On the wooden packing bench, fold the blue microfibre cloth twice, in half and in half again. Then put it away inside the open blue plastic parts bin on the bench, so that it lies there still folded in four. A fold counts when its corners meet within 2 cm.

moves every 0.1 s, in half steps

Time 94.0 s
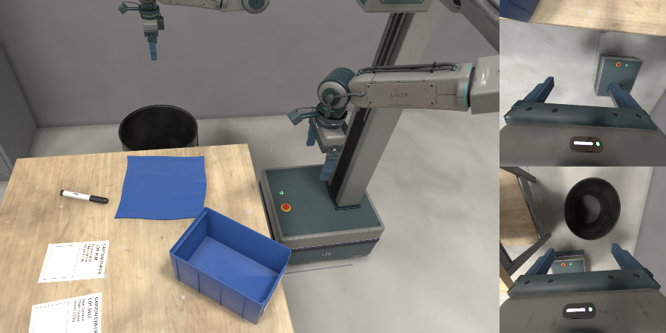C547 R423683563500600500481500598110e512632580 L555665414500600500481500598110e627570376

R501498503 L504496502
R502488501 L496496498500494500500
R502474501 L483498499500488500500
R502460501 L471498501500482500500
R504452502 L465500505500478500460
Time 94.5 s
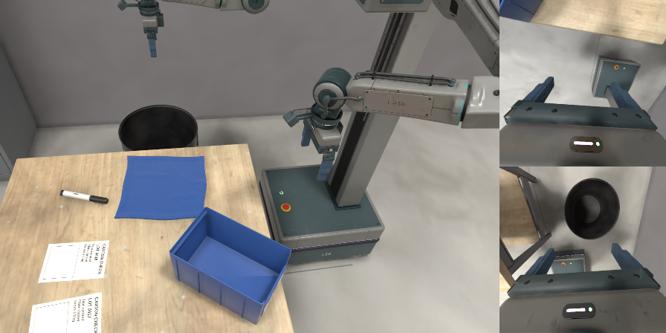C547 R423680563500600500481500598110e512632580 L552665414500600500476500597110e633585380

R504440502 L455502503499472502460
R501426503 L438504503499464502460
R498414504 L428504503501460503470
R498412504 L422502505502456501500
R501432503 L422500505502456501500
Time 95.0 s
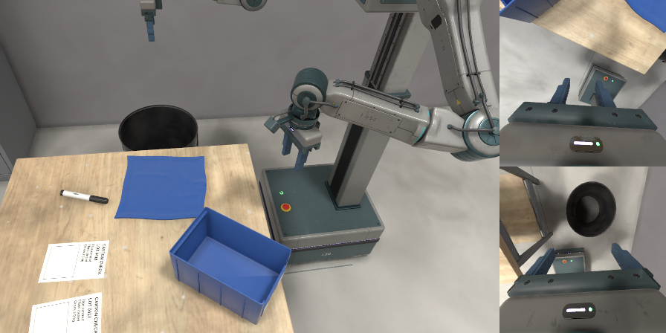C547 R423663563500600500481500598110e510629580 L537666414499600502449498586040e628620396

R503460503 L425502504500456500500
L425502504499456502500
R503494503 L425502504499456502500
L425500504499456502500
L425502504499456502500
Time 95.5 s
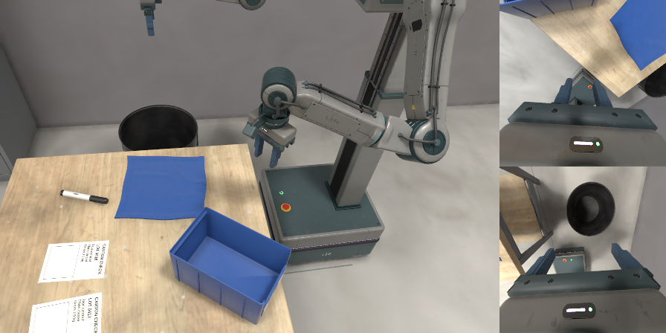C547 R423660563500600500481500598110e509628580 L521667414498600502424498565040e610638411

L423502503499456502500
L423502503501456503500
L424502501501456503500
L426502502499454502500
L426504502499454502500
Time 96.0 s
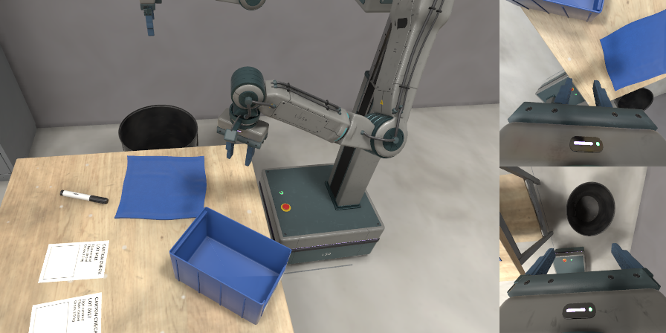C547 R423660563500600500481500598110e509629580 L504668414497600502407497536040e592645422

L424504501499456502500
L423506503499456502500
L425506504499456502500
L424508505499456502500
L425510504500456500500
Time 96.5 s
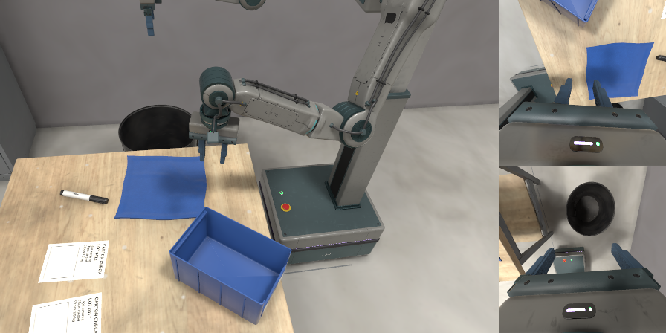C547 R423660563500600500481500598110e509629580 L487670415496600501400496504040e575646431

L443508502498466499500
L469504502
hold
hold
hold
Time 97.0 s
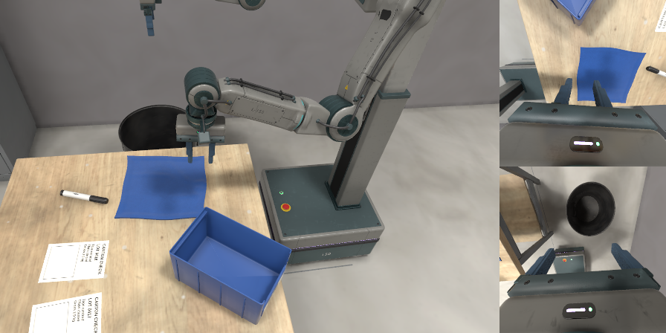C547 R423660563500600500481500598110e509629580 L481672415497600499400497492040e567645435

hold
hold
hold
R501496503 L501494503
hold
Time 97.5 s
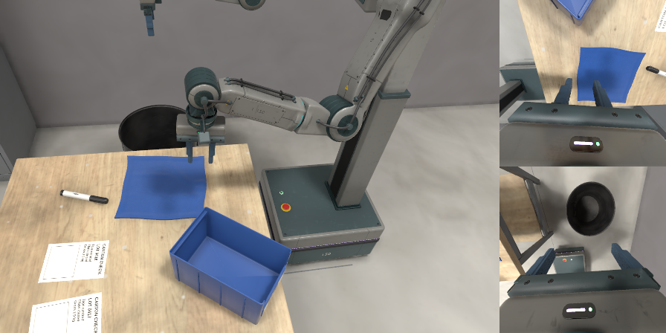C547 R423660563500600500481500598110e509629580 L481672415497600499400497492040e567645435

hold
hold
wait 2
R503502503 L502502501
R504514502e497512501 L502514501e497514501
R504530502e498530499 L504530502e497532501
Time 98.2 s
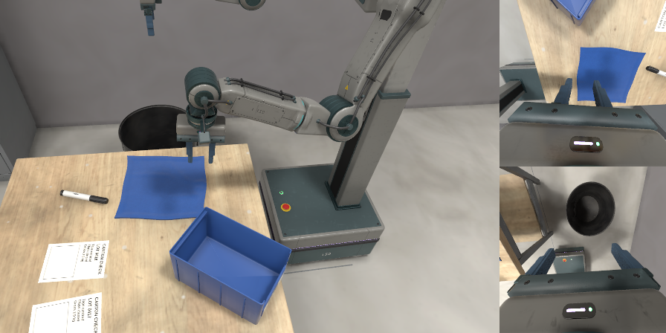C547 R423661563500600500481500598110e509629580 L481672415496600499400496492040e567645435

R502546501e496544498 L503546503e497548501
R500558500e498550499 L501558503e497554501
R499560502e498552499 L500560500e497554503
R502560501e498552499 L502558501e497554501
R504552502e497552501 L502552501e497552501
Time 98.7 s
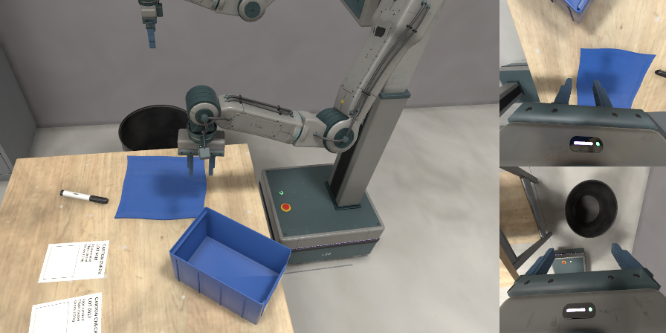C547 R423671563500600500481500598110e509640580 L481683415497600499400496492040e568657435

R504550502e498550499 L504548502e497552501
R504546502e496548500 L502548501e496550500
R501550503e496548500 L502548501e496550500
R501550503e496548500 L501550503e496550500
R501550503e496548500 L501548503e496550500
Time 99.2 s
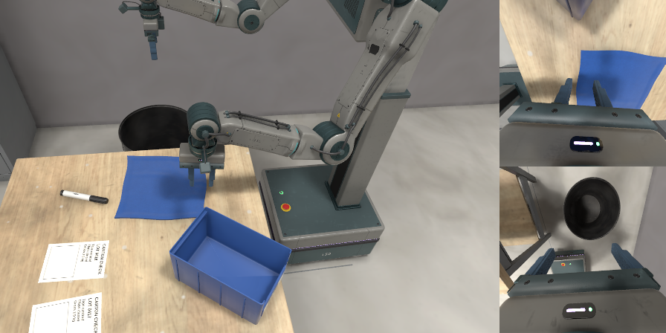C547 R423683563500600500481500598110e509651580 L481694415496600499400496492040e568668435

R502546501e496548498 L501548503e496550500
R502542501e496548498 L502542501e496550500
R502530501e494542500 L502530501e494544498
R502516501 L502516501
hold
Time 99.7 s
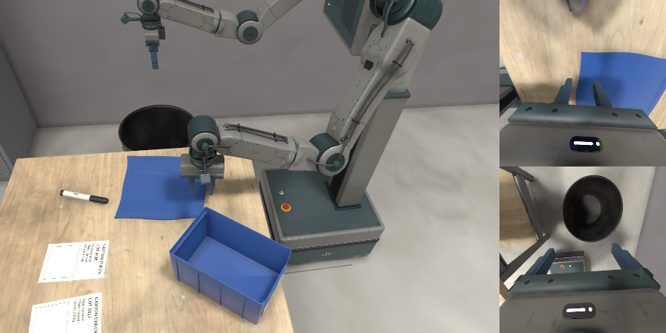C547 R423693563500600500481500598110e509661580 L481704415497600499400497492040e567678435

hold
hold
hold
hold
L495524502
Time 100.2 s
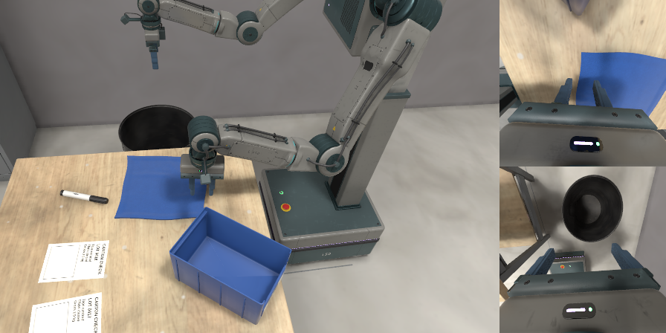C547 R423693563500600500481500598110e509662580 L481704415497600499400496492040e567678435

L490546502502500501500
L491556501
L496548500
L500530500
L502516501499500502491
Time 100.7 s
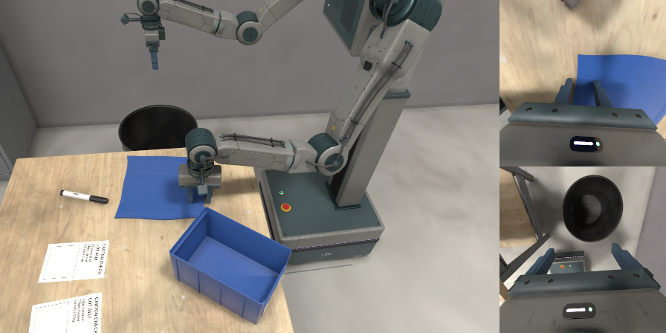C547 R423693563500600500481500598110e509662580 L480714415497600500400497492040e568679437

L497504501
L494500500500500500483
L489500500
L489500500500500500490
L489500500500500500490
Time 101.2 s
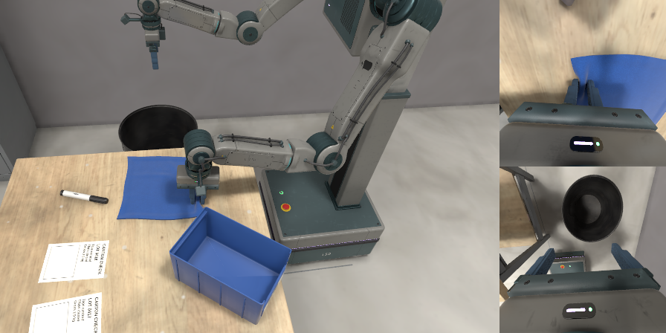C547 R423693563500600500481500598110e509662580 L478715415496600500400496492017e566679437

L489500500500500500491
L489502500
L489502500
L492502499
L494502500
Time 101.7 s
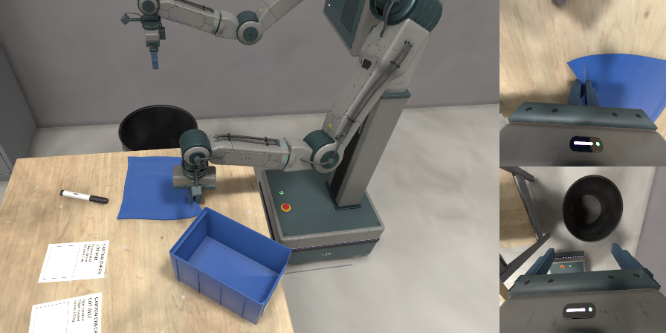C547 R423693563500600500481500598110e509662580 L476715415496600500400496492008e564678438

L497500501
L497496501
L496476500499500502500
L490454498498500506500
L477428497497500507500
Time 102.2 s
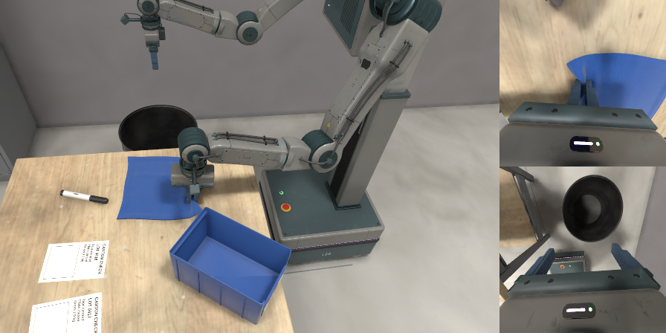C547 R423693563500600500481500598110e509662580 L474712414495600500400495492008e563677438

L471420497496500509500
L473436497
hold
hold
R502498501
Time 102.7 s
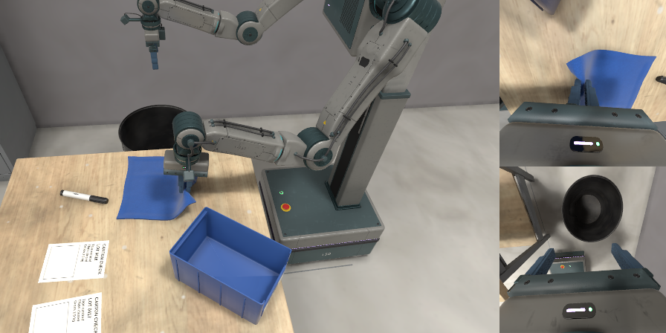C547 R423693563500600500481500598110e509662580 L470701414491600498401491492008e558674436

hold
hold
L468474498498500504500
L432454491497498507500
L397448488497498512500
L385466489497500514500
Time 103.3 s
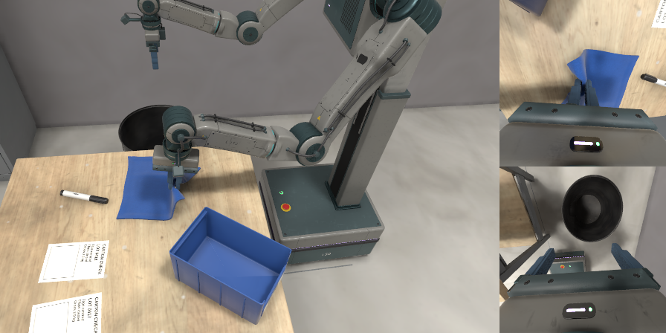C547 R423693563500600500481500598110e509662580 L461696412488599497401488492008e550670437

L384494489495500513500
L388518488495500513500
L407540490495500513500
L428554492495500513500
L452558495495500511500
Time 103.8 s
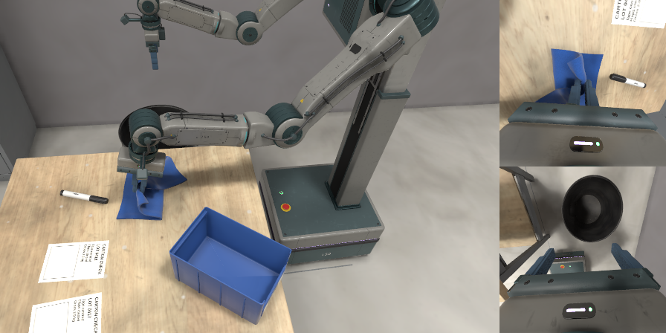C547 R423693563500600500481500598110e509662580 L438700410479598495403479492008e535658441

L471556497
L483548499499500508500
L491542501500500506510
L493526501
L491510501499500502521
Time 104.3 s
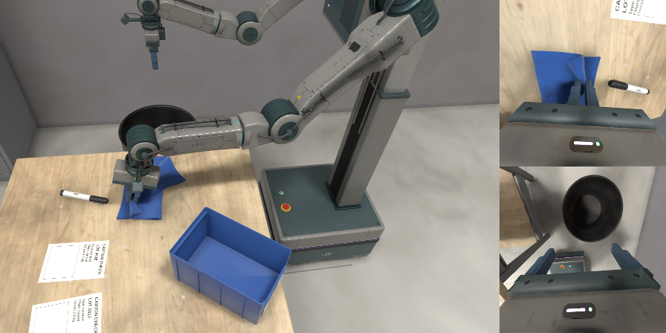C547 R423693563500600500481500598110e509662580 L433711409475597494404474492012e533657442

L489496500
L487492499499500502511
L485490500
L485492500
L480492501
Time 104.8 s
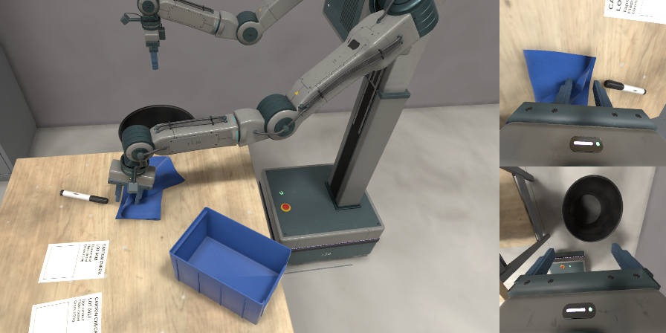C547 R423693563500600500481500598110e509662580 L430711409474596493404474492040e530653443

L481492499
hold
L496494500
hold
hold
hold
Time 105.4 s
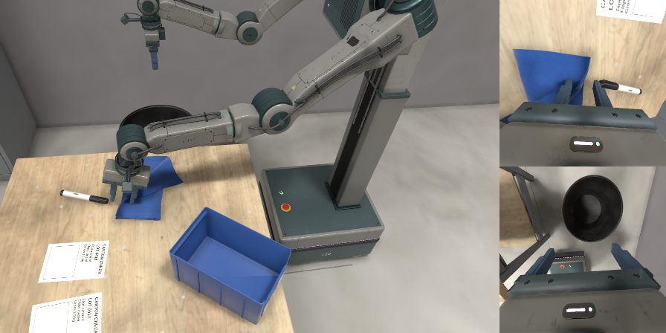C547 R423693563500600500481500598110e509662580 L427710409474596493404474492040e527649443

hold
hold
L504494502
hold
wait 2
L510476506500514496500
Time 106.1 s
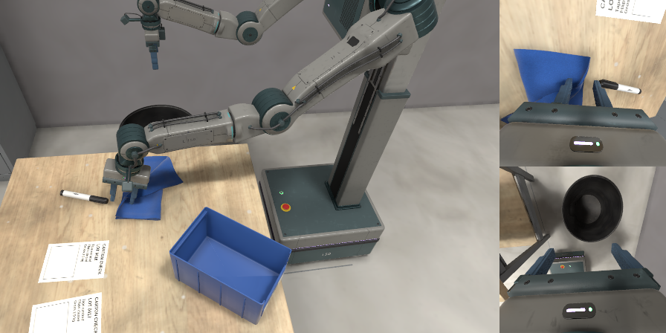C547 R423693563500600500481500598110e509662580 L427710409474596493404474492040e527649443

L519454512500530494500
L528440520501542492500
L537442526501546492500
L545452532500548489500
L550462536500548489500
